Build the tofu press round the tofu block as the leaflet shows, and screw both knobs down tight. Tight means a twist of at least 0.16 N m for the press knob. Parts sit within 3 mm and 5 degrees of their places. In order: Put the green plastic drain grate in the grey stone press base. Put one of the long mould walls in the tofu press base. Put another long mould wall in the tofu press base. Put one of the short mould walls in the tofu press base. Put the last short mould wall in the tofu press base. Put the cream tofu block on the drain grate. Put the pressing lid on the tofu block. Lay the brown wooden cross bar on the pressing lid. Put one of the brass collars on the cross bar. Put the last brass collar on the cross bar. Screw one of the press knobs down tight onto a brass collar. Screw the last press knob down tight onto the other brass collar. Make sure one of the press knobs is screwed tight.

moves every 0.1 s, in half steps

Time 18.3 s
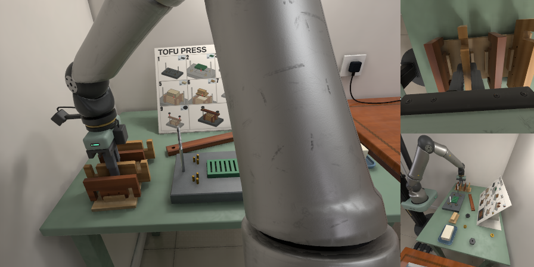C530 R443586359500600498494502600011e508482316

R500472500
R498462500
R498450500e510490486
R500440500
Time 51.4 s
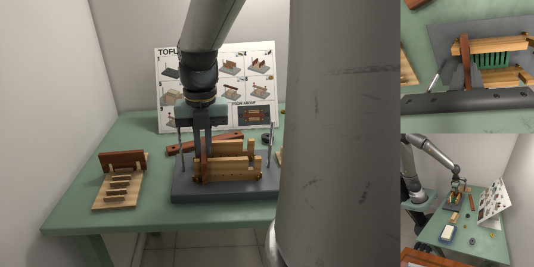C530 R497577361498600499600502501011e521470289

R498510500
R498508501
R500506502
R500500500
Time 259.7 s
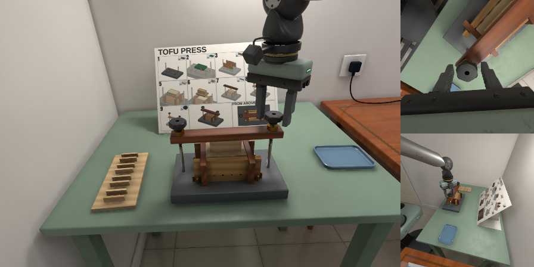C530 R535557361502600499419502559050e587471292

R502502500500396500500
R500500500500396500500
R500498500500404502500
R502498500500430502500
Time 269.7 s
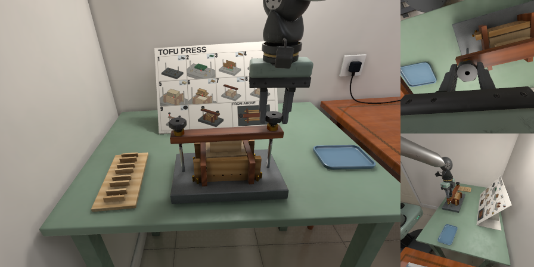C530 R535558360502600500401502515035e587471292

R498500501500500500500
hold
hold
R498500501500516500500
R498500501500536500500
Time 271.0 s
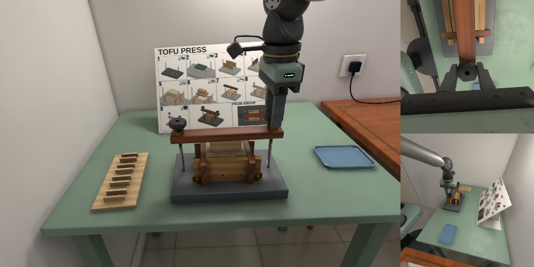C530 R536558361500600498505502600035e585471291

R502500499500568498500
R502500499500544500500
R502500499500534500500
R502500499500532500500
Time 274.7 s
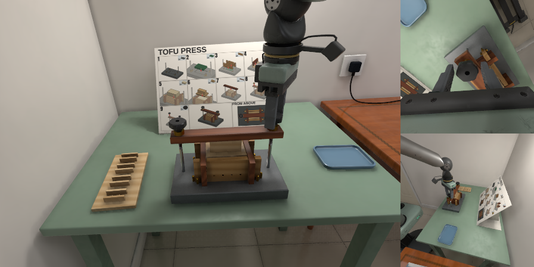C530 R536558360501600501447502415050e580470287

R498500500500494500500
R498500500500478500500
R498500501500456500500
R498500501500426500500
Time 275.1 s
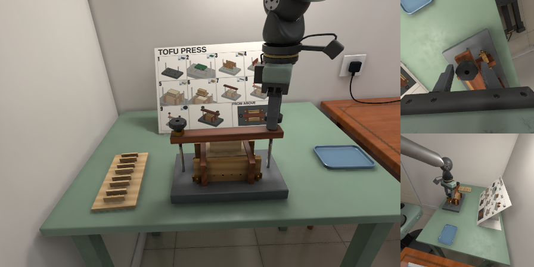C530 R535558360501600502463502407050e581470288

R500500500500404500500
R500500500500398500500
R500500500498396500500
R500500500498396500500
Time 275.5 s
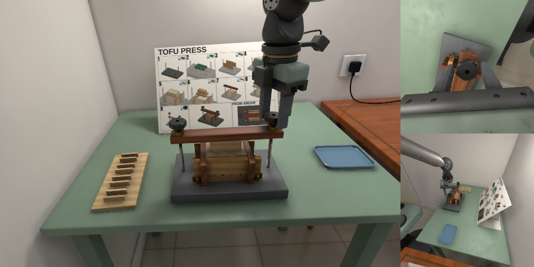C530 R536558360500600501538501408050e581470289

R500500500500396500500
R500500500500396502500
R500500500500396502500
R502500499500396500500
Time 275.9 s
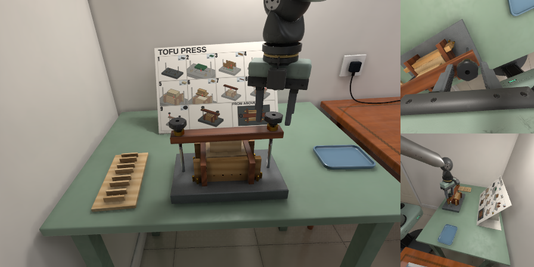C530 R536558360498600500593502463050e582470289

R500500498500396500500
R500502500500396500500
R500502502500398500500
R501500502500396500500
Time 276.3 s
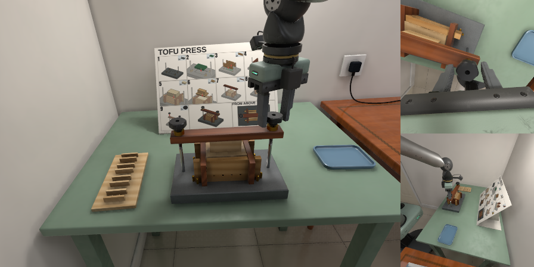C530 R536558361499600499587502550050e583470290

R500500500500396500500
R500500500500396500500
R500500500500396500500
R500498500500396500500
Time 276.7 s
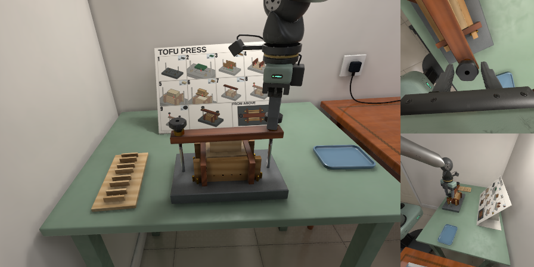C530 R536558361500600498524502597050e584470290

R500498500500396500500
R500500500500396500500
R500500500500396500500
R500500500500396500500
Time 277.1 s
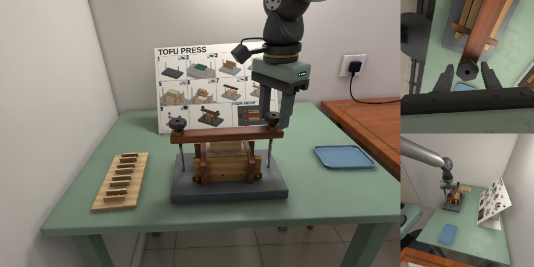C530 R536558361501600498447502585050e585471291

R498500500500398500500
R498500500500398500500
R500502500500396502500
R500502500500396502500
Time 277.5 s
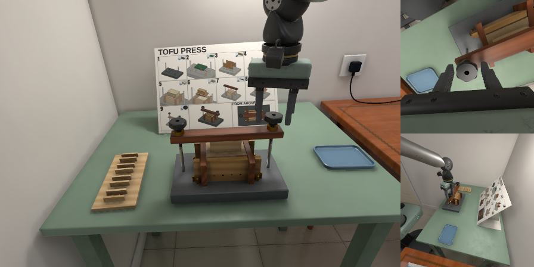C530 R535558361501600499402501521050e587471292

R502500500500406500500
R502500500500434500500
R500500500500462500500
R500500498500484500500
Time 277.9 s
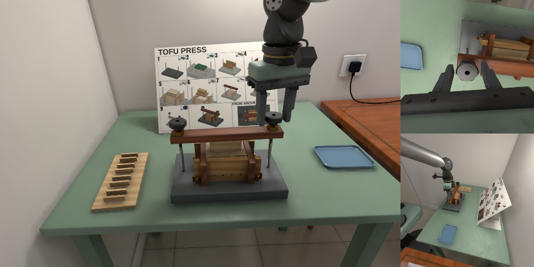C530 R535558361502600500403502477050e588471293

R500500500500496500500
R500500500
hold
R498500500500500500495
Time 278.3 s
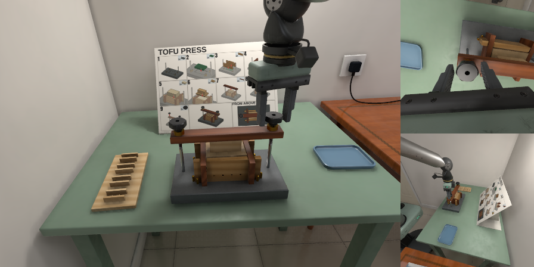C530 R535558360502600500403502476050e588471293

R500500500
R500500500500500500495
hold
R500500500500500500495
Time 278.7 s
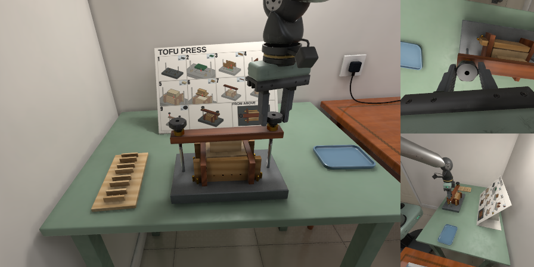C530 R535558360502600500403502476035e588471293

hold
R500500500500500500495
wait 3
R500500500500516500500
R500500500500536500500
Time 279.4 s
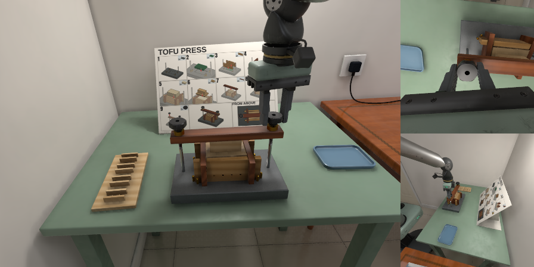C530 R535558361502600500401502485035e588471293

R500500500500562500500
R500500500500586500500
R500500500500594500500
R500498500500596500500
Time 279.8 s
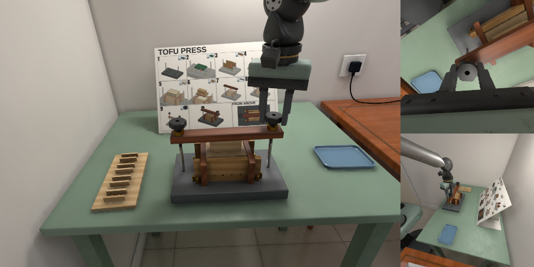C530 R535558361501600499412502547035e587471292

R500498500500596500500
R500498500500596498500
R500498500500598498500
R500498498500598500500
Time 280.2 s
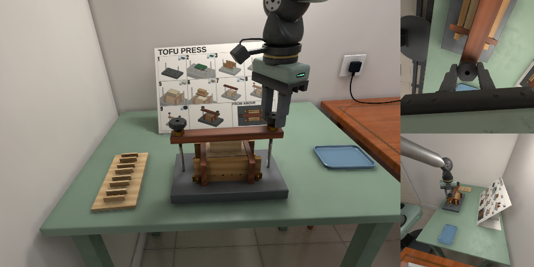C530 R536558361501600498468502595035e585471291

R500498498500596500500
R500498498500596500500
R500498498500596500500
R500498498500596500500
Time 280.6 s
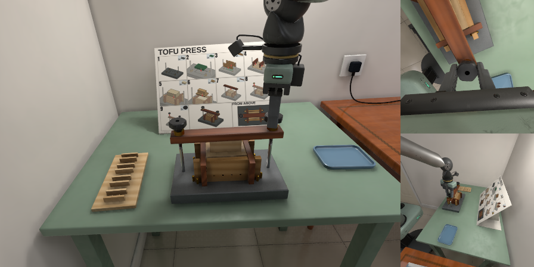C530 R536558361499600499540502592035e584470290

R500498500500596500500
R500498500498598500500
R500498500498598500500
R500496500500596498500
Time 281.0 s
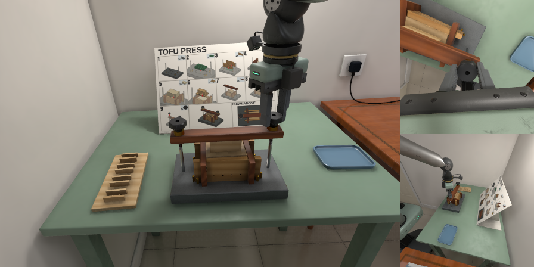C530 R536558361499600499592502540035e583470290

R500496500500596500500
R500496500500596500500
R500498500500596500500
R499498498500596500500
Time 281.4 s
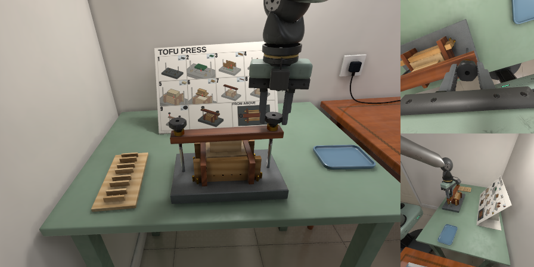C530 R536558360498600500597502476035e582470289

R499498498500596500500
R498498500500598500500
R498498500500598500500
R498496500500596500500
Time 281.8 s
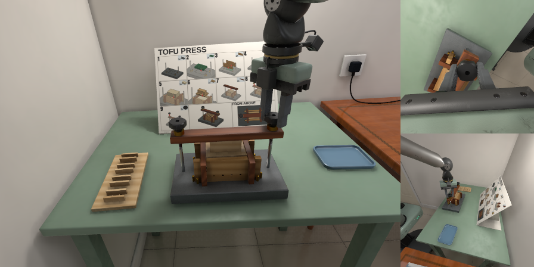C530 R536558360499600501547501412035e581470289

R498496500500596500500
R498496500500596500500
R498496500500596500500
R498496500500592500500
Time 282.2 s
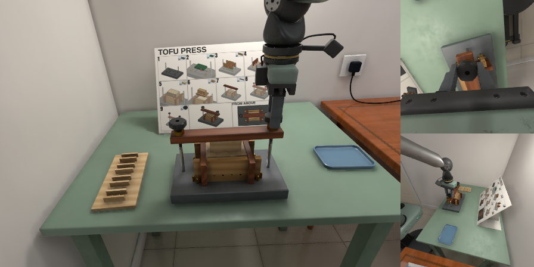C530 R536558360500600501475501403035e581470288

R498496500500572500500
R498496500500546500500
R498496500500522500500
hold
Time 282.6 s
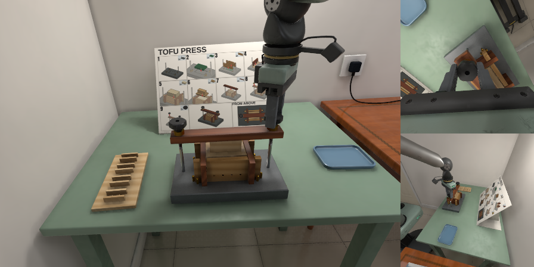C530 R535558360501600501447502415035e580470288

hold
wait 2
R498496500500500500515
hold
hold
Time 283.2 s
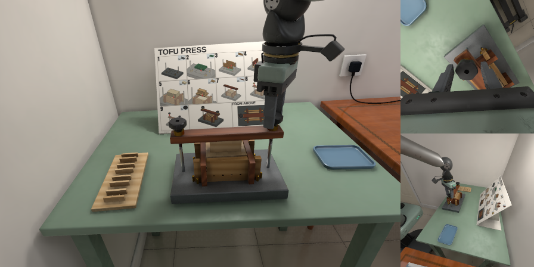C530 R535558360501600502447502415050e580470287

hold
R500502498498490500500
R500502500498476500500
R500500500500452500500
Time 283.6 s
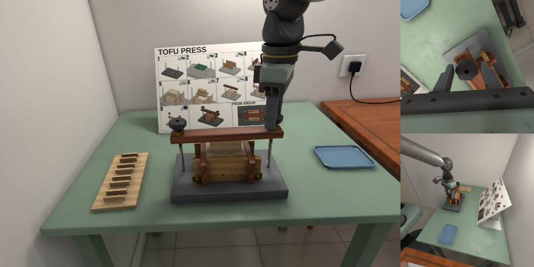C530 R535558360501600501459501409050e580470288

R502500500500420500500
R502500500500402500500
R500500502500396500500
R500500500500396500500
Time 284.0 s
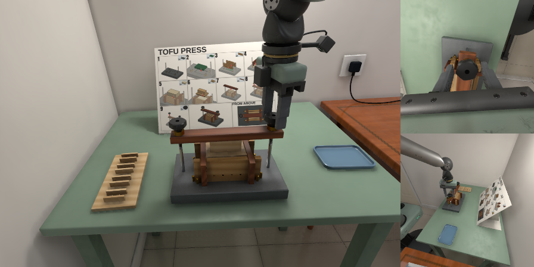C530 R536558360500600501532501405050e581470288

R500500500500396500500
R500500500500396500500
R502500500500396502500
R502502500498398501500
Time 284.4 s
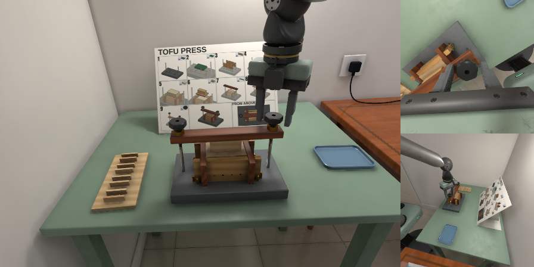C530 R536558360499600501586502449050e582470289

R500500498500396500500
R498500500500396500500
R500500500500396500500
R500500502500396500500
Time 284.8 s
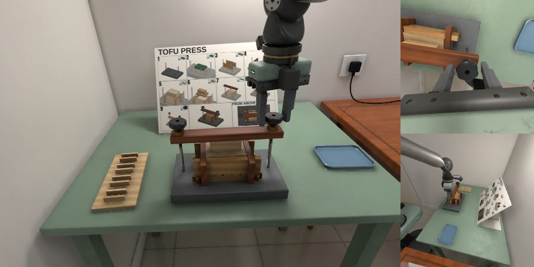C530 R536558360499600499593502536050e583470289

R500498500500396500500
R500500500500396500500
R502502500500396500500
R500500500500396500500
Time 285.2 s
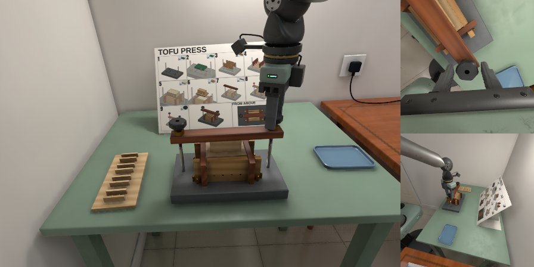C530 R536558361500600498539502592050e584470290

R498500500500398500500
R500500500500396500500
R500500500500396500500
R500500500500396500500
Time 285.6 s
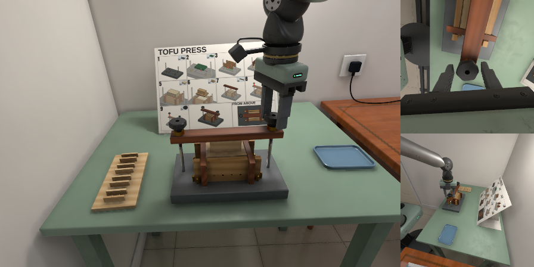C530 R536558361501600498461502592050e585471291

R498500500500396500500
R500500500500398500500
R500500500500398502500
R500500500500396502500
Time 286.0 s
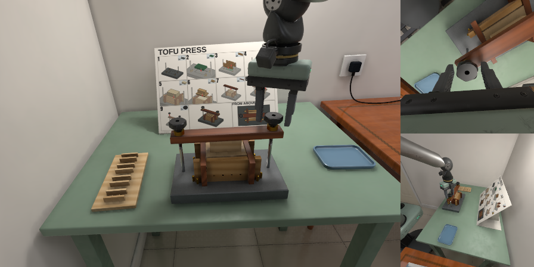C530 R535558361501600499411502546050e586471292

R500500502500396500500
R500500502500412500500
R500500500500440500500
R500500498500466500500
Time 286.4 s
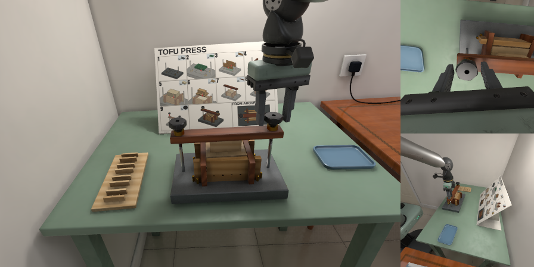C530 R535558361502600500402502483050e587471293

R500500500500486500500
hold
hold
R500500500500502500495
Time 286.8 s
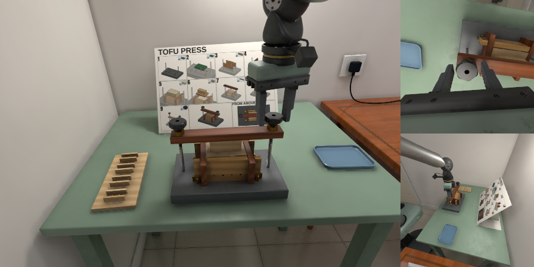C530 R535558361502600500403502476050e588471293

hold
R500500500500500500495
hold
R500500500500500500495
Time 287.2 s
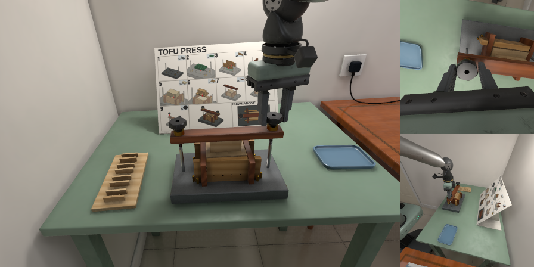C530 R535558361502600500403502477035e588471293

hold
R498500500500500500495
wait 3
R499500498500516500500
R499500498500534500500
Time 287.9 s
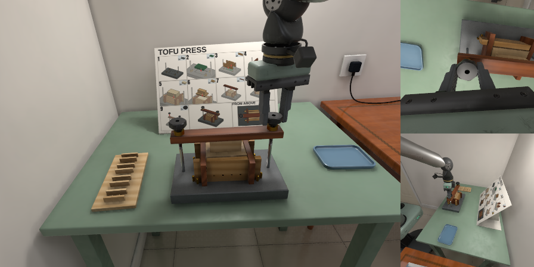C530 R535558361502600500402502482035e587471293

R500500498500558500500
R500502498500582500500
R500502500500594500500
R500500500500598500500
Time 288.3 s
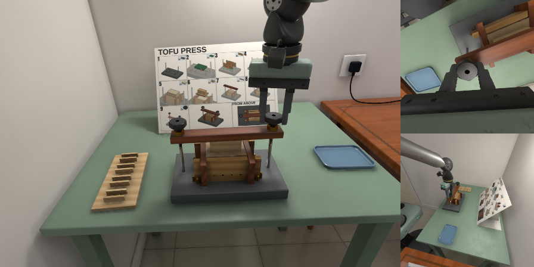C530 R535558361501600499407502537035e586471292

R498502500500600500500
R498502500500600500500
R499502498500598500500
R500500498500598498500
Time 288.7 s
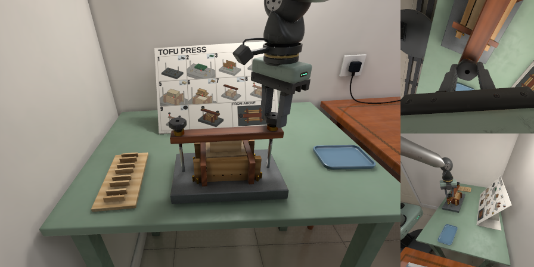C530 R536558361500600499459501591035e585471291

R498500500500600498500
R498500500500600500500
R498500500500596500500
R498500500500590500500
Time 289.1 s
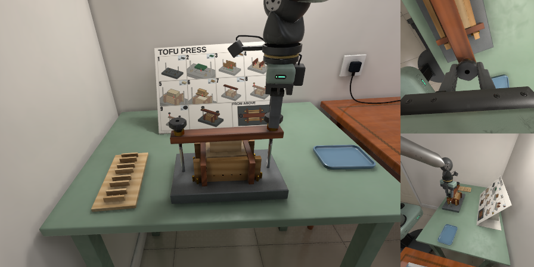C530 R536558361500600499533501594035e584470290

R500500500500580500500
R500500500500570500500
R500500500500558500500
R500500500500548500500
